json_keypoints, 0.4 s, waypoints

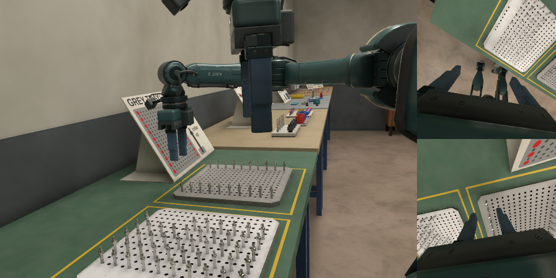R 558 -320 118, 0 0 -100, -32 -95 0, 43. L 397 126 268, 0 0 -100, 0 -100 0, 110. Base. Camera 436 520 319, 5 -98 -19, -100 -4 -7
{"right": {"points": [558.0, -320.7, 237.7, 568.5, -290.4, 117.7, 548.3, -350.6, 117.6]}, "left": {"points": [397.1, 126.0, 388.4, 397.2, 60.9, 268.4, 397.1, 190.9, 268.4]}, "base": [0.0, 0.0, 0.000]}

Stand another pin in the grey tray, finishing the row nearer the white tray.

{"right": {"points": [557.4, -319.3, 300.8, 576.0, -264.5, 180.5, 538.8, -375.3, 181.1]}, "left": {"points": [397.2, 125.9, 388.4, 397.3, 60.8, 268.5, 397.2, 190.8, 268.4]}}
